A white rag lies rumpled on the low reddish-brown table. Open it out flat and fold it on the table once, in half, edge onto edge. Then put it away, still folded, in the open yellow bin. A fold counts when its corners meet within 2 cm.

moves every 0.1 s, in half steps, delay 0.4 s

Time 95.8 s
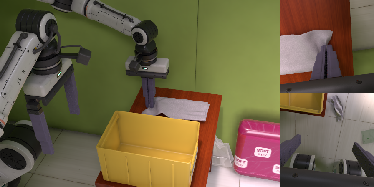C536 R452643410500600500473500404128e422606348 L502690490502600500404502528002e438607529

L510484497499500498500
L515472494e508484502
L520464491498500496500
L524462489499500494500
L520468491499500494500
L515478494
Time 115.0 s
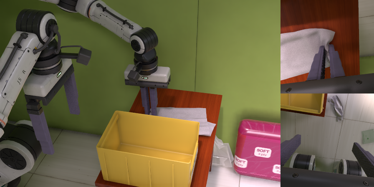C536 R452643410500600500473500404128e422606348 L503689475503600499404503527010e445605523

L500498500
L498488501
L498478501
L498470501
L497466499
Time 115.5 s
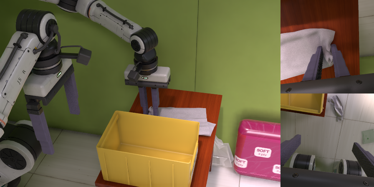C536 R452643410500600500473500404128e422606348 L503689475503600499404503527021e445605523

L498468501
L496474502
L497486499
L499496498
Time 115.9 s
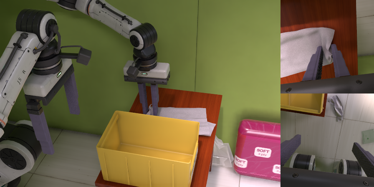C536 R452643410500600500473500404128e422606348 L503685475504600499404504527021e445604525

hold
hold
L493508513501498502495
L485514527499496503500
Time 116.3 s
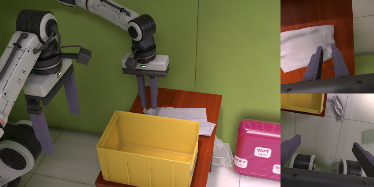C536 R452643410500600500473500404128e422606348 L502679475504600499404504527021e445602526

L479520532500496504500
L481526531502496504500
L486530521
L496530509
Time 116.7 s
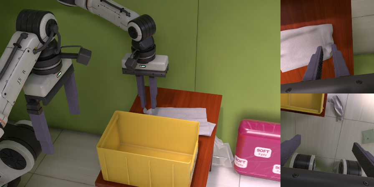C536 R452643410500600500473500404128e422606348 L501680477502600500404502526021e444602526

L498528501
L500522500
L500512500
hold
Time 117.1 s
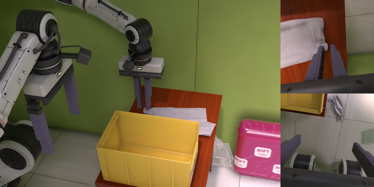C536 R452643410500600500473500404128e422606348 L497686483501600500403501524016e441602530

L496508502501500502493
hold
hold
hold
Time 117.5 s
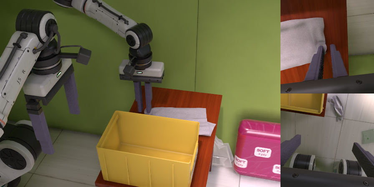C536 R452643410500600500473500404128e422606348 L498689482501600500403501524016e441604529

hold
hold
L500500500500500500495
hold
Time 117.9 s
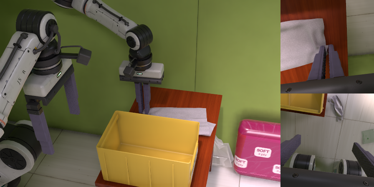C536 R452643410500600500473500404128e422606348 L497690483500600500403500524009e441604529

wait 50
L504488498
L508476498
L513464495
L516458491
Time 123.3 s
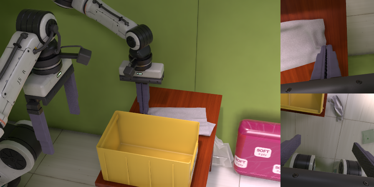C536 R452643410500600500473500404128e422606348 L497690483500600500403500524002e441604529

L515462490
L513470491
L506484494
hold
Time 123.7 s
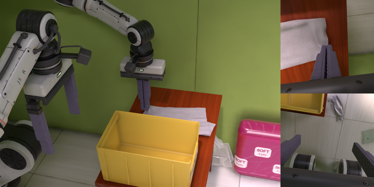C536 R452643410500600500473500404128e422606348 L499685482500600500403500524002e442603529

hold
L505506504500512500500
L509510509500526500500
L514514513500534500500
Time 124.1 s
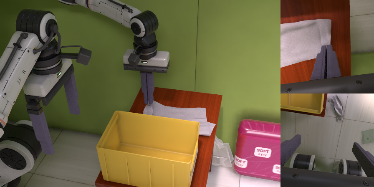C536 R452643410500600500473500404128e422606348 L502679480500600500403500524002e444601528

L517518514500540500500
L514524513500540500500
L510528510500536500500
L507526508500528500500
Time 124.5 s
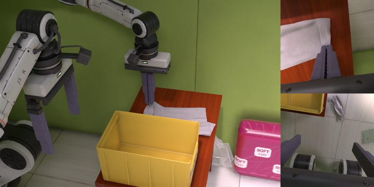C536 R452643410500600500473500404128e422606348 L503680481500600500406500533002e444601527

L505522504500520500500
L504512503499512498500
hold
hold
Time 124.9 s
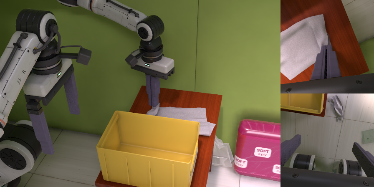C536 R452643410500600500473500404128e422606348 L506685484500600500419500559002e445602525

hold
L502502499
L502506499
L502508499
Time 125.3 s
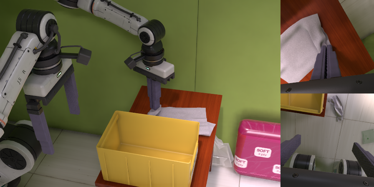C536 R452643410500600500473500404128e422606348 L506688485500600500426500567002e445603525

L503506501500500500509
hold
hold
hold
L499500498500500500509
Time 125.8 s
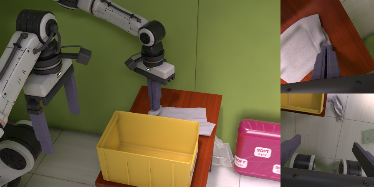C536 R452643410500600500473500404128e422606348 L507689484500600500426500567002e445603524

hold
L500498500
L500484500
L503468501500498500500e504482507
